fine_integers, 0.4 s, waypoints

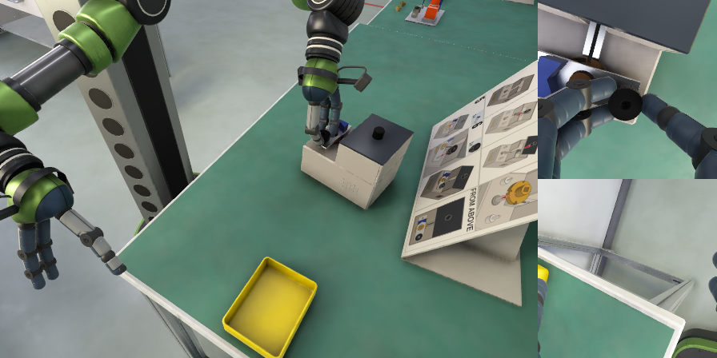R 161 -571 95, 42 -42 -80, -90 -13 -41, 126, tips 0 -75 146, 12 74 147, -12 74 147. L 463 -205 115, 16 -7 -98, -26 -96 3, 18, tips 0 18 145, 12 -17 146, -12 -16 145. Base. Camera 479 -709 522, -16 65 -74, 97 24 0
16069,-57085,9503,21411,-20601,9840,12610,0,-7484,14559,1152,7362,14675,-1151,7362,14675,46339,-20522,11527,30512,-4076,2666,1767,0,1804,14515,1151,-1703,14641,-1152,-1642,14531,0,0,0

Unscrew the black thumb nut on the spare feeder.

16085,-57068,9507,21405,-20595,9860,12610,0,-7483,14560,1151,7360,14675,-1152,7360,14675,46516,-20582,11567,28873,8264,2090,278,0,1257,14300,1151,-1314,14477,-1151,-1341,14462,0,-17,3
